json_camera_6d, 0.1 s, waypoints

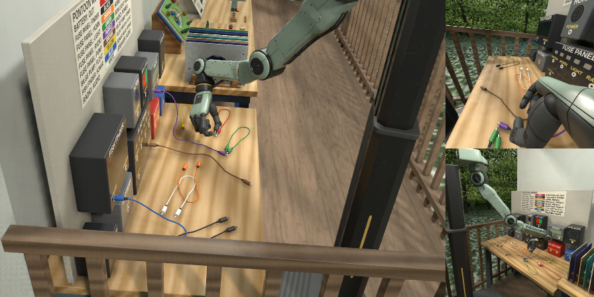R -33 -56 1707, 37 88 29, -49 45 -74, 11, tips 22 35 129, 24 78 130, 8 52 89, -14 48 80. Base. Camera 964, 6 -84 -54
{"arm": {"position": [-0.033, -0.056, 1.707], "rotation": [0.788, -0.131, -0.602, -0.494, 0.448, -0.745], "gripper": 0.011, "thumb": [0.022, 0.035, 0.129], "index": [0.024, 0.078, 0.130], "middle": [0.008, 0.052, 0.089], "ring": [-0.014, 0.048, 0.080]}, "base": [0.000, 0.000, 0.000]}

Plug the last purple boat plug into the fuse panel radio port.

{"arm": {"position": [-0.035, -0.028, 1.725], "rotation": [0.785, -0.130, -0.606, -0.499, 0.446, -0.743], "gripper": 0.011, "thumb": [0.022, 0.034, 0.129], "index": [0.024, 0.078, 0.130], "middle": [0.008, 0.053, 0.090], "ring": [-0.014, 0.048, 0.080]}, "base": [0.000, 0.000, 0.000]}
